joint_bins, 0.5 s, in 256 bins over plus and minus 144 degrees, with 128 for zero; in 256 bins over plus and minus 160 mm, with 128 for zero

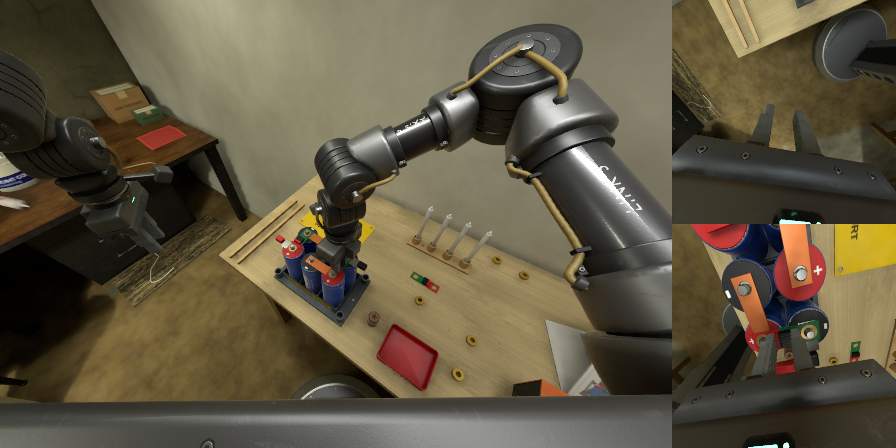R joints 107 -1 -114 110 -61 8 -33, 420 -13 180, 0 0 -100, 80 -60 0, 20. L joints 133 55 -124 129 -77 20 89, 405 370 303, 0 0 -100, -94 -35 0, 27. Torso joints 805. Base. Camera 127 -1 677, 65 -1 -76, -1 -100 0

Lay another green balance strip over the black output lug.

128 128 128 128 128 128 128 0 128 128 128 128 128 128 128 63 128 128 128 128
